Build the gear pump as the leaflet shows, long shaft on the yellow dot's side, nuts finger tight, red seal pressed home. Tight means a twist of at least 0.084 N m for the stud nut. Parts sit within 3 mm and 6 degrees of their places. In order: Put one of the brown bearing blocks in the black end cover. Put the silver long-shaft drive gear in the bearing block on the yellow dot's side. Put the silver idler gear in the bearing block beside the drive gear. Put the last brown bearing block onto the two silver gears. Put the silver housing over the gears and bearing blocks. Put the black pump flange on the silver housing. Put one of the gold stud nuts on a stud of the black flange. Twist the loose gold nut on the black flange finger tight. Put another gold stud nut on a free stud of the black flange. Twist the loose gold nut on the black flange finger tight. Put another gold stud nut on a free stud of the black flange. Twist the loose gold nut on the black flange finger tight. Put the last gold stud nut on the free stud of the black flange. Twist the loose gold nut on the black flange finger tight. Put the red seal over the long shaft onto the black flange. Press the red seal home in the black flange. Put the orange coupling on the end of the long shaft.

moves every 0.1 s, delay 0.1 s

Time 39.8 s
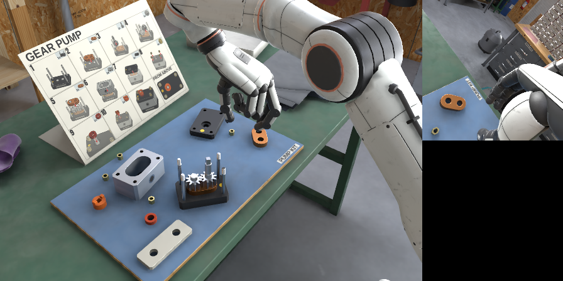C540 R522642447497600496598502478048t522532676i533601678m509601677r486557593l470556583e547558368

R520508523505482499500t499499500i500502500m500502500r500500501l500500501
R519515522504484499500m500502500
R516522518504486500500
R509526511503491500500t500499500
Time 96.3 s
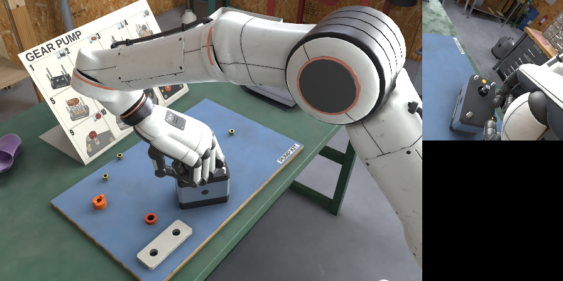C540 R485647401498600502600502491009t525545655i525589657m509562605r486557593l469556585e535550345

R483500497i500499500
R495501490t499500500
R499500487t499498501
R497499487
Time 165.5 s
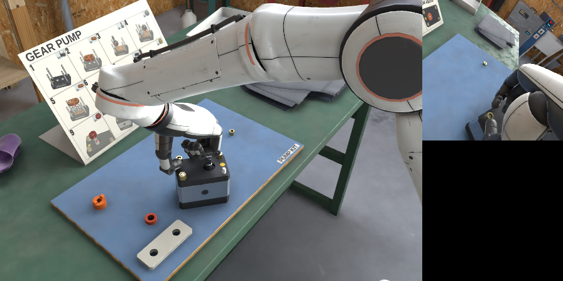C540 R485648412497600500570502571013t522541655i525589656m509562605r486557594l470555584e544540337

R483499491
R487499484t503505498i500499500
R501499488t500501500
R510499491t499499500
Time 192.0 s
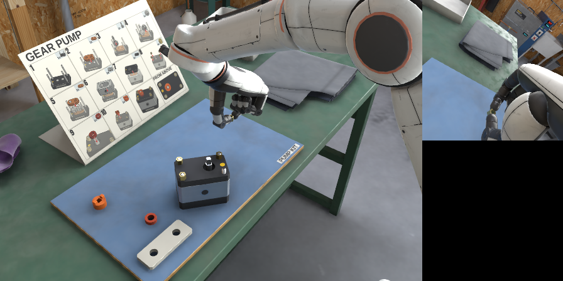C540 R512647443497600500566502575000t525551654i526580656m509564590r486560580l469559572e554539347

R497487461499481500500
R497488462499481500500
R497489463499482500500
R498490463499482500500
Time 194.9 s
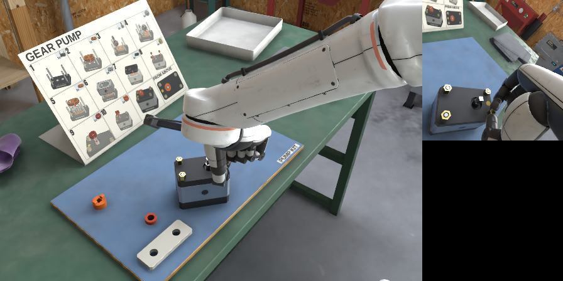C540 R508647403498600501542500591000t524551653i526581656m509564590r486560580l469559572e569528322

R500501499499516500500
R500501499500509500500
hold
hold
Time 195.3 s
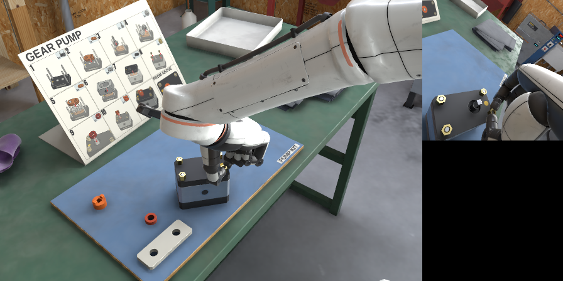C540 R507647403498600502558500582000t524551653i526581656m509564590r486560580l469559572e565529324

Rt501503499i501497499
Rt500501500i500499500
R500500500t500499500i500501500
Rt500498500
Rt500498500i500502500
Rt500497500
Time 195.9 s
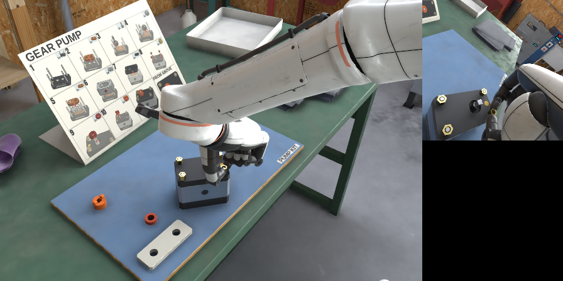C540 R507648403498600501558500582003t524549653i526583656m509564590r486560580l469559572e565529325

Rt500496500i499505500m500499503r500499502l500499502
Rt500497501i499505500m500499508r500499505l501498505
Rm500500508r500499505l502496506
Rm500500509r500498509l501498507
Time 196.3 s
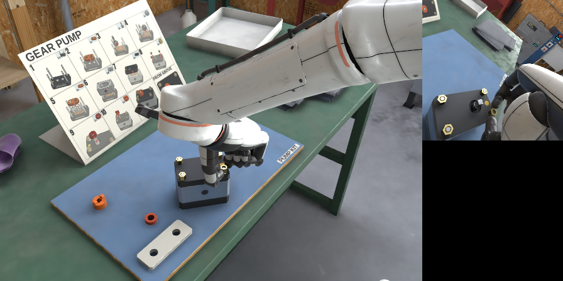C540 R507648403498600501557500582009t524546654i525588656m509563597r486559584l470557577e565529325

Rt501499500m500499507
R501499501499500501500m500499505r500499506l500501504
R500499502498500501500l500500503
R496499504m500500502r500500502
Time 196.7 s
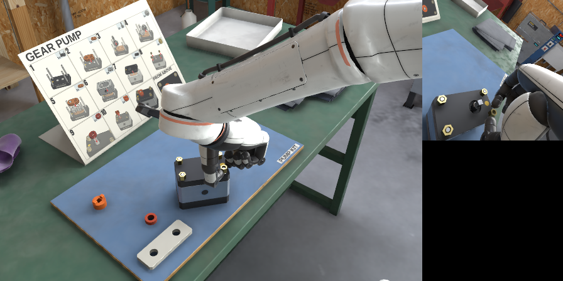C540 R507647404498600500558502582009t525545654i525589656m509562604r486557593l469556583e565529325

R492500503
R491500496r500500501l501500501
R493499490
R502499491
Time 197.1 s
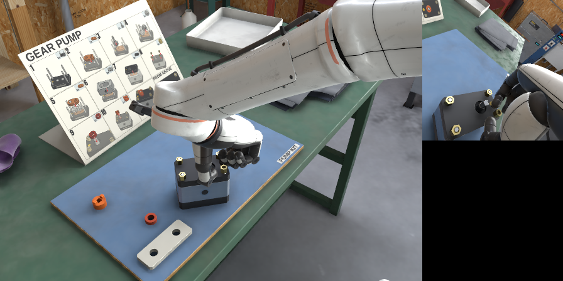C540 R503648402498600500558501582010t525545654i525589657m509562605r486557594l470556584e563529325

R510500495
R512500492
R511499492i500497499
R514500505i500496499
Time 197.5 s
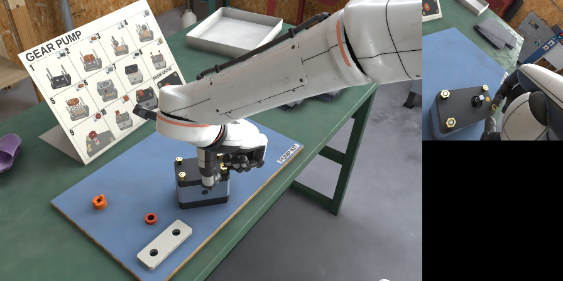C540 R507648400498600500557502582011t525545654i525591657m509562605r486557594l470556585e566528323

R515499517i500496499
R506500515i500499500
R495500507i500501500
R491499508t501503500
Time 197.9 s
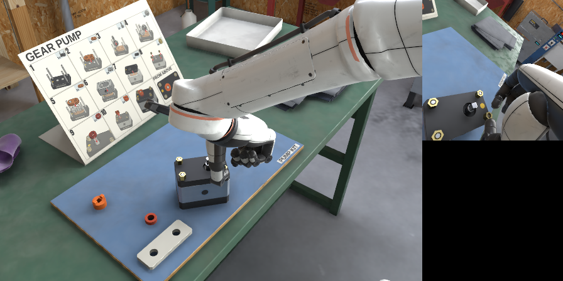C540 R509648405497600499557502582011t523542655i525588656m509562605r486557594l470556585e566529325

R491499508
R487500496t503505499
R486501483t502506498
R496500485t501502499
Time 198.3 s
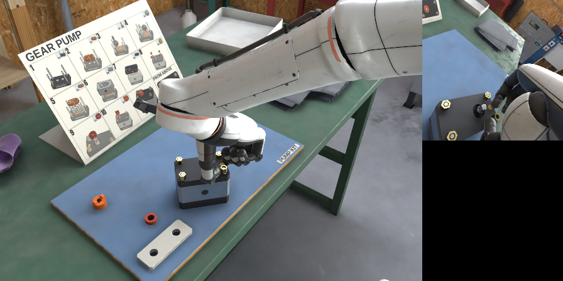C540 R504648403498600500557501582008t525546654i525589656m509562605r486557594l470556585e563529326

R507500492t499500500
R510500493
R510499493t500499500
R513499505t500499500
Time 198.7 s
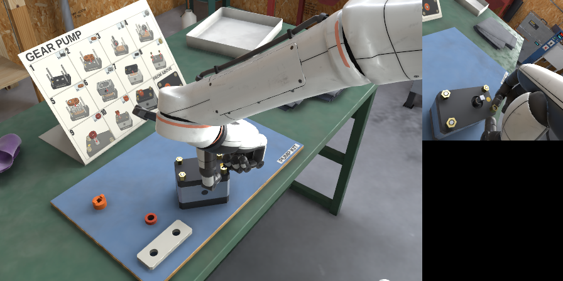C540 R507648400498600500557501582009t524545654i525590656m509562606r486557594l470556585e566528324

R514499518
R506500516
R495499507
R490499507t502504499
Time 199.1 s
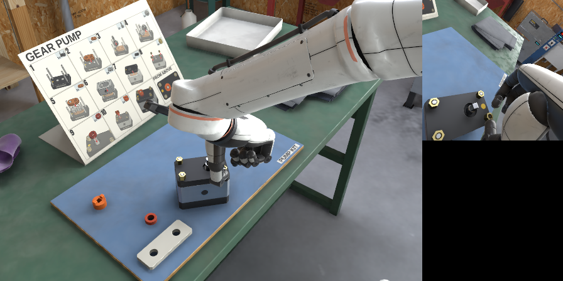C540 R508648405498600499557502582013t522541655i525589656m509562605r486557594l470556585e566529325

R491499508t503505499
R488499495t503506499
R487499481t502506498
R497499483t501502499
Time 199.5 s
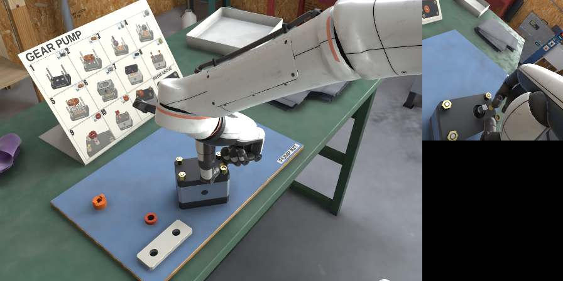C540 R503648402498600500558501582008t525546654i525590656m509562605r486557594l470556585e563529326

R508499492t500499500
R511500492t499498501i500498500
R511499492
R514499505i500497499
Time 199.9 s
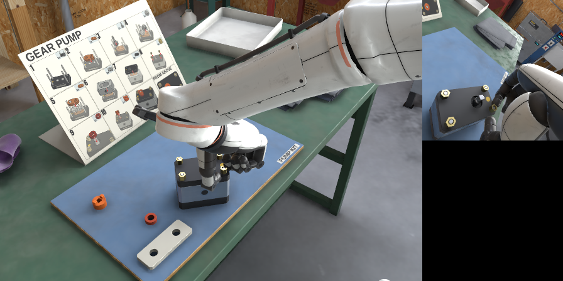C540 R508648400498600500557502582009t525545655i525589657m509562605r486557594l470556585e566528323

R515499519
R505499517
R494499508
R490499508t502504499
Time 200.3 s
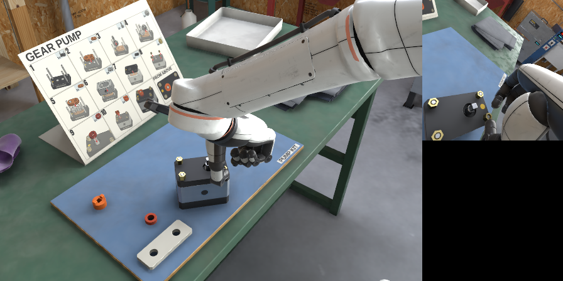C540 R509648405498600499557502582013t522541656i525588656m509562605r486557594l470556585e566529325

R490499509
R487499496t504506498
R486499482t503507498
R496500483t501502499
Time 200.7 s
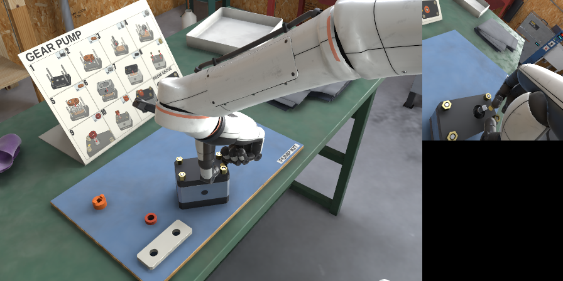C540 R503647402498600500557501582008t526546654i525589657m509562605r486557594l470556585e563529326

R508500491t499499500
R512500492
R510499493
R514500505i500497499
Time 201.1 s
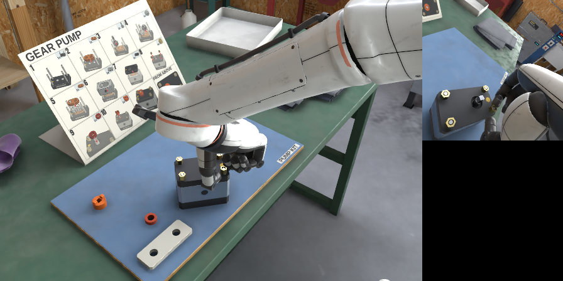C540 R507648400498600500557502582010t525545654i525590657m509562605r486557594l470556585e566528324

R516501518i500497499
R506500516i500499500
R494499508
R491498508
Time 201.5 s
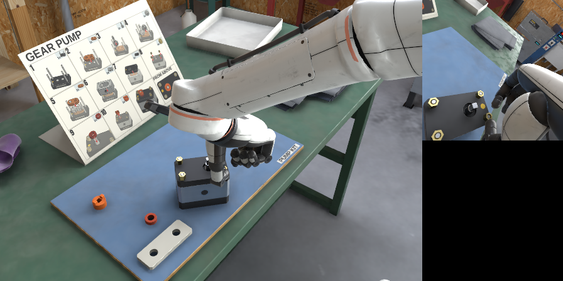C540 R508648405498600499557502582013t522541655i525588657m509562605r486557594l470556585e566529325

R491498509t503504499
R487499495t504507499
R485499482t503508498
R496499483t501503499
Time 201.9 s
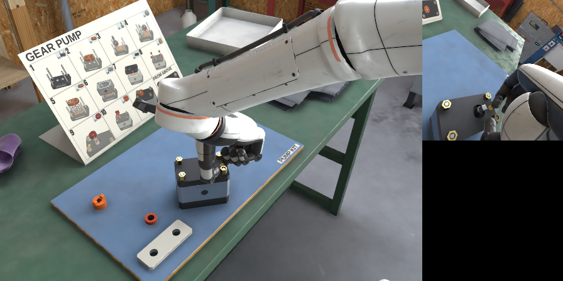C540 R503647402498600500557501582007t526547654i525589657m509562605r486557594l470556585e563529326

R508499491t499499500
R512500491i500498499
R510500492
R514500506i500497498
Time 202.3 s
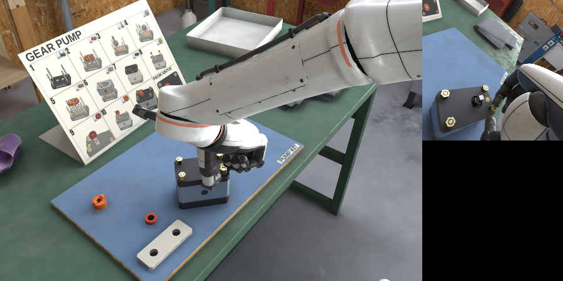C540 R507648400498600500557502582009t525546654i524591657m509562605r486557594l470556585e566528323

R516499520t500499500i501496498
R507499517i500499500
R495500508
R491500508t502505499
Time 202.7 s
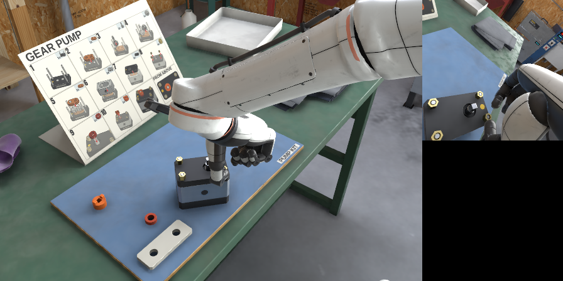C540 R509648405498600499557502582013t522541655i525588656m509562605r486557594l470556585e566529325

R493499508t503506499
R497499498t504508498
R499499487t503509497
R500499488t501507497
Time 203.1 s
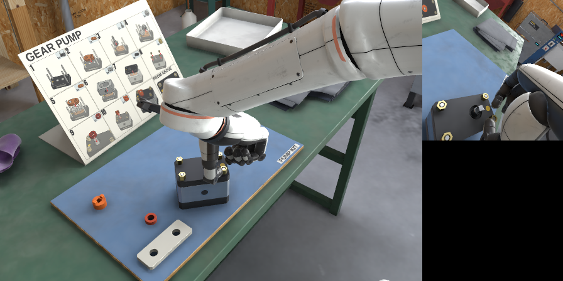C540 R507648404498600500557501582008t526546655i525588656m509562605r486557594l470556585e565529325

hold
Rt499498501
hold
Rt499497501
hold
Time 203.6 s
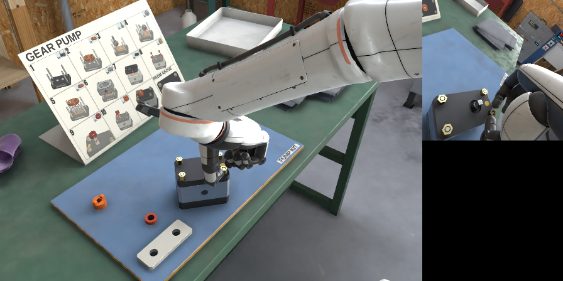C540 R507647403498600500558502582008t525546654i525588656m509562605r486557594l470556585e565529325

R500500500
hold
hold
R500499500
R497499503500501500500
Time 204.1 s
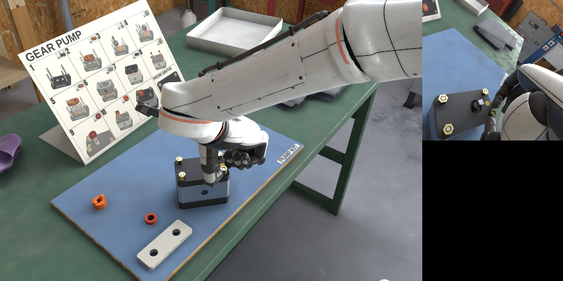C540 R507648403498600500557502582009t525545654i525588656m509562605r486557594l470556585e565529325

R493500504500502500500
R491500497
R492499490
R501499491
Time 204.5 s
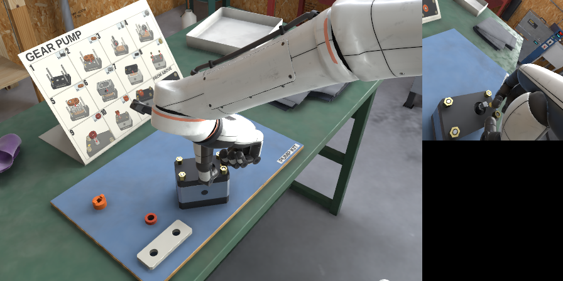C540 R503648403498600500559502581009t525545654i525588656m509562605r486557594l470556585e562530326

R509500494
R512500491
R510499491i500496499
R513499504
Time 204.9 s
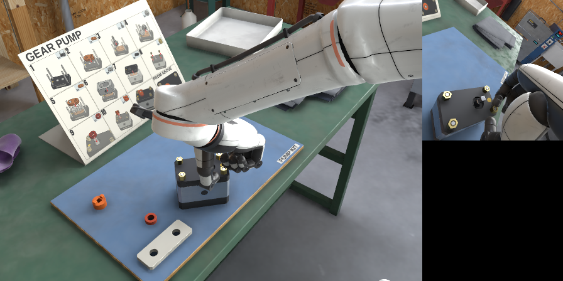C540 R506648400498600500559502581010t525545654i524590657m509562605r486557594l470556585e565528324

R516500519
R507500517i500499499
R495499508i500501500
R491499507
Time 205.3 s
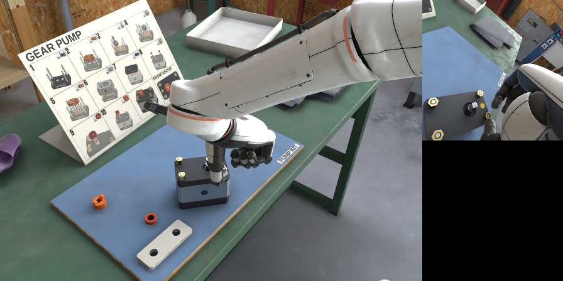C540 R510648404498600499559502581012t522542655i525588656m509562605r486557594l470556585e565529325

R491499509t503504499
R488499496t503506499
R486499481t502506498
R495499482t500502499
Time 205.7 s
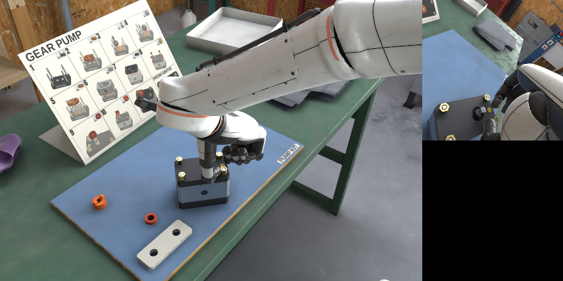C540 R504648403498600500559501581008t525546654i525589657m509562605r486557594l470556585e562530326

R507499491t500499500
R512501492t499498501i500497499
R511500491i500496498
R513499505
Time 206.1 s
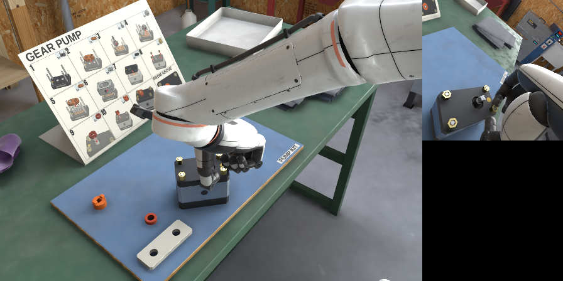C540 R507648399498600500559502581010t525545655i525590657m509562605r486557594l470556585e565528324

R516499520i500496499
R507499519i500499500
R495499509
R491499508t502505498i500501500
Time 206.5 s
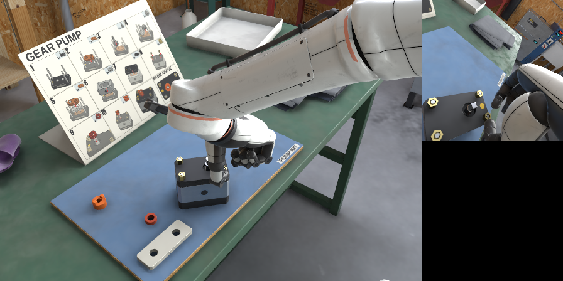C540 R510648405497600499559502581013t522541656i525588656m509562605r486557594l470556585e565529325

R491499509t503505498
R488499497t504507497
R486499482
R495500482t501502499
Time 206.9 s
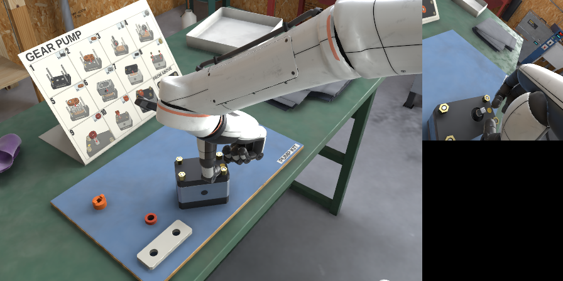C540 R504647403498600500559501581008t525546653i525589656m509562605r486557594l470556585e562530326

R506499491t499499501
R512500492t499498501
R511500491i500497499
R513500504
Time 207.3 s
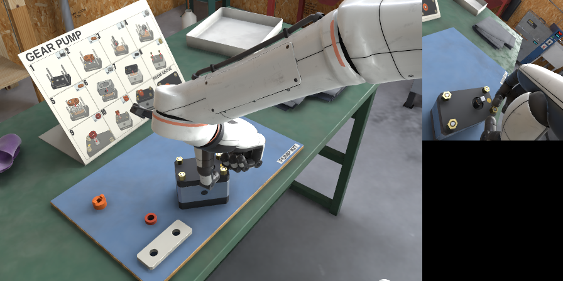C540 R506647400498600500559501581010t525545654i525591657m509562605r486557594l470556585e565528324

R515500518i500496499
R507500517i500499500
R495500508
R491500508
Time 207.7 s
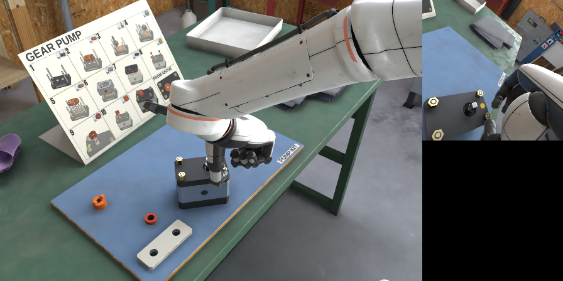C540 R509648405498600499559502581012t522541655i525588656m509562605r486557594l470556585e565529325

R491500509t502505499
R488500497t503506499
R485499482t502507499
R494499482t501502500
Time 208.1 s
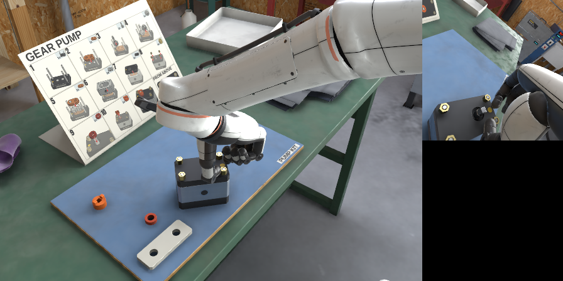C540 R504648404498600500559502581008t525546655i525588656m509562605r486557594l470556585e562530326

R507499491t499499500
R513500491t499498500i500498499
R511500490i500497499
R513500503
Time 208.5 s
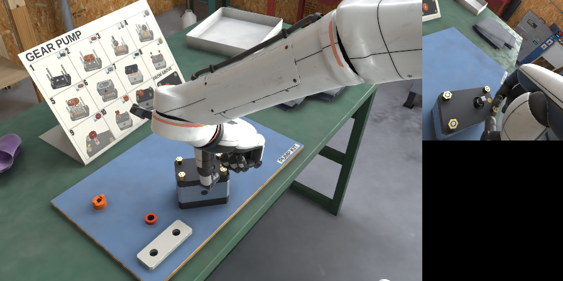C540 R506648399498600500559501581009t524545655i525590657m509562605r486557594l470556585e565529324

R517500518
R508499518
R495499509
R490499508i500501500
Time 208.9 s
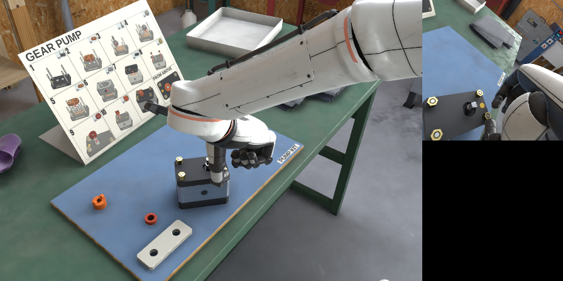C540 R510648404498600499559502581012t521542656i525588656m509562605r486557594l470556585e565529325

R491499510t504504499
R488499498t504506498
R485499483
R494500482
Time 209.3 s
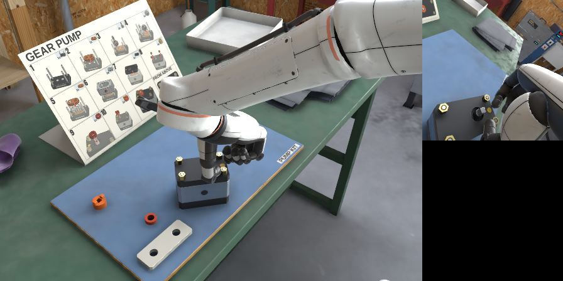C540 R505648405498600500559502581009t525545654i525589657m509562605r486557594l470556585e562530326

R506500491t500499500i500499500
R512500492t499499501
R512500490
R514499502
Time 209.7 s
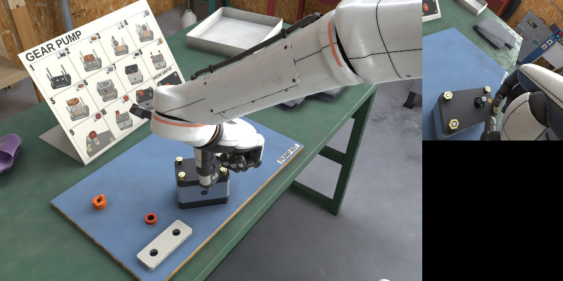C540 R506648400498600500559501581010t525545655i525590657m509562605r486557594l470556585e565529324

R516500518
R507500518
R495499509
R491498508t502503499
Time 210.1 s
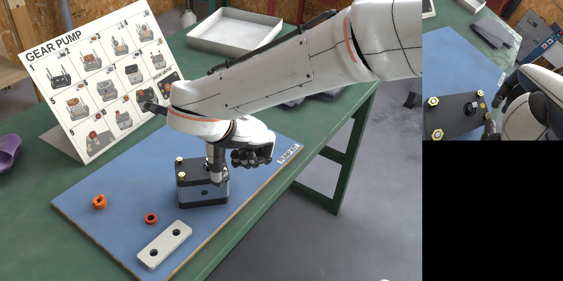C540 R509648405497600499559502581012t522542656i525588657m509562605r486557594l470556585e565529325

R492499508
R488499497t503505498
R486500483t502506498
R494500483t500502499
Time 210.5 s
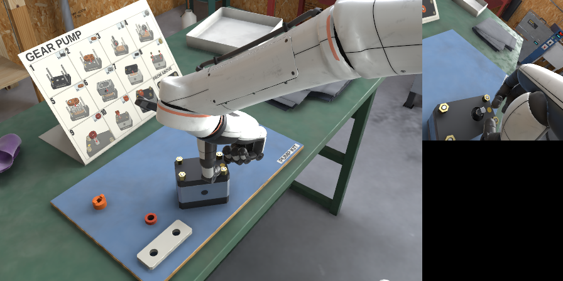C540 R504648405498600499559502581009t525545655i525588657m509562605r486557594l470556585e562530326

R506500491t499499500
R511500492
R510500490
R506499498
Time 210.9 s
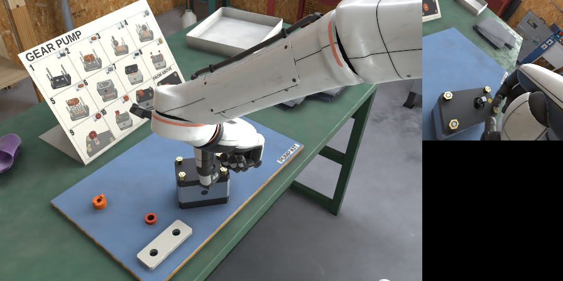C540 R506648400498600500559501581010t524545654i525590657m509562605r486557594l470556585e565529324

R502499509
R500500511
R500500505
hold
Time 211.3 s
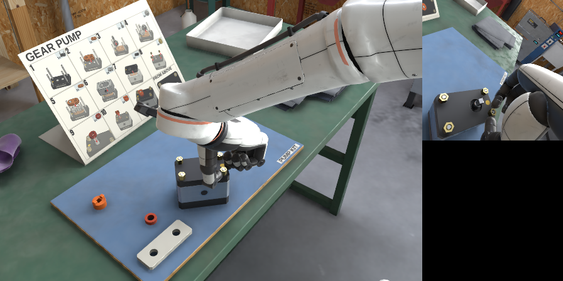C540 R506648403498600499559502581009t524545654i525589657m509562605r486557594l470556585e564529325

hold
R502499500500493500500
R502499500500485500500
R503499500500481501500
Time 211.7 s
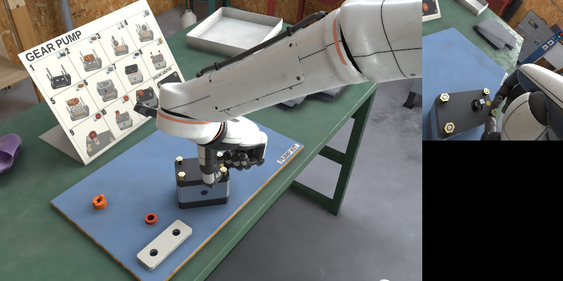C540 R507648403498600499550502587009t524545654i525588657m509562605r486557594l470556585e567528324

R502498500500482501500
R502498500500489500500
hold
hold
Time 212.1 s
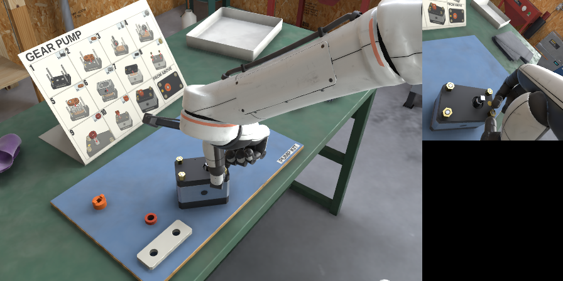C540 R507647403498600498534502594009t524545654i525588657m509562605r486557594l470556585e571527321

hold
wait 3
R501500501
hold
hold
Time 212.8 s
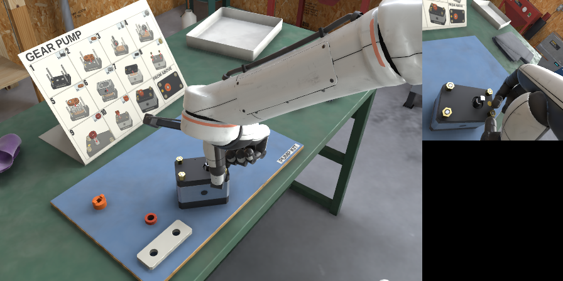C540 R507648403498600498534502594009t524545654i525588657m509562605r486557594l470556585e571527321

hold
R501499499t500505500i500495500
hold
R500499499i501495500
Rt500503501i501495500
Rt500502500i501495500
